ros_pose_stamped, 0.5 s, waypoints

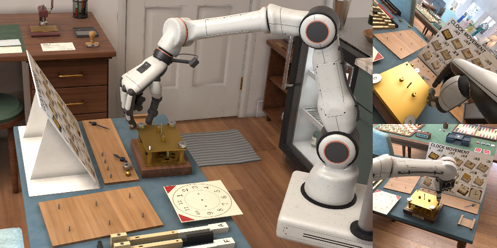R 645 106 107, -1 -1 -100, 65 76 -1, 15, tips 21 41 177, 22 93 178, 9 61 105, -14 57 94, -30 56 84. Base. Camera 71 1614 913, 25 -86 -45, -95 -31 7
pose: {position: {x: 0.6447, y: 0.1055, z: 0.1074}, orientation: {x: -0.345, y: -0.939, z: 0.006, w: 0.003}}
gripper: {position: 0.0153}
thumb: {thumb_x: 0.0213, thumb_y: 0.0407, thumb_z: 0.1766}
index: {index_x: 0.0216, index_y: 0.0933, index_z: 0.1784}
middle: {middle_x: 0.0092, middle_y: 0.0613, middle_z: 0.1046}
ring: {ring_x: -0.0137, ring_y: 0.0571, ring_z: 0.0935}
little: {little_x: -0.0304, little_y: 0.0562, little_z: 0.0839}
base: {forward: 0.0000, left: 0.0000, turn_left: 0.000}

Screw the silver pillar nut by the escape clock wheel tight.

pose: {position: {x: 0.6540, y: 0.1102, z: 0.1075}, orientation: {x: -0.345, y: -0.938, z: -0.009, w: -0.001}}
gripper: {position: 0.0155}
thumb: {thumb_x: 0.0215, thumb_y: 0.0408, thumb_z: 0.1767}
index: {index_x: 0.0211, index_y: 0.0931, index_z: 0.1782}
middle: {middle_x: 0.0091, middle_y: 0.0614, middle_z: 0.1050}
ring: {ring_x: -0.0137, ring_y: 0.0569, ring_z: 0.0936}
little: {little_x: -0.0304, little_y: 0.0553, little_z: 0.0841}
base: {forward: -0.0001, left: 0.0001, turn_left: 0.000}
